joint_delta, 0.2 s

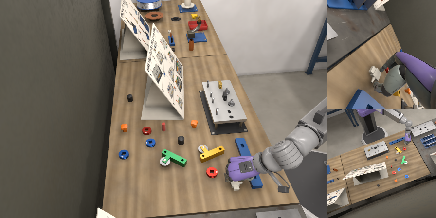R joints -26 83 189 -39 -64 37, 750 217 18, -6 -36 -93, 99 -11 -1, 17, tips 15 21 122, 15 72 123, 6 34 81, -8 31 74, -17 31 65. Torso joints 649. Base. Camera 1060 698 834, -12 -74 -67, -98 20 -5

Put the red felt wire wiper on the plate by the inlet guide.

R521503482567553501501t500499500i500502500m500501503r500501503l499502504 B500500500
